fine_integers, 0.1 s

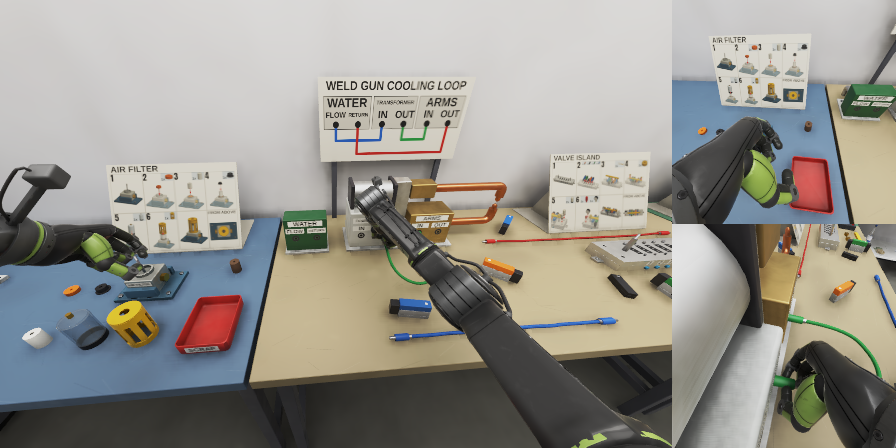R 696 -200 54, 45 17 -88, -13 -96 -25, 2, tips 12 35 105, 18 59 109, 6 45 63, -10 42 56, -22 42 51. L 438 331 219, 11 -50 -86, -90 -42 13, 19, tips 17 -23 107, 17 -70 107, 6 -43 74, -10 -40 66, -21 -39 59. Base. Head -4 34. Camera 107 -4 518, 83 -6 -56, -7 -100 0
69578,-20049,5403,-28378,2756,-6573,178,1219,3541,10516,1831,5917,10891,620,4521,6286,-1040,4241,5634,-2205,4167,5104,43827,33117,21935,23066,-14122,5195,1898,1669,-2285,10671,1683,-7039,10750,625,-4326,7397,-989,-4017,6574,-2109,-3906,5949,0,0,0,-698,5932

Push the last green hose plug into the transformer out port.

69246,-20132,5304,-28358,2708,-6585,0,1638,4533,9970,2035,4762,10185,622,4523,6277,-1062,4221,5643,-2158,4210,5161,44178,33121,21779,23066,-14108,5164,1904,1650,-2271,10587,1659,-7032,10751,623,-4362,7321,-994,-4013,6540,-2158,-3908,5942,54,-1,8,-684,5932
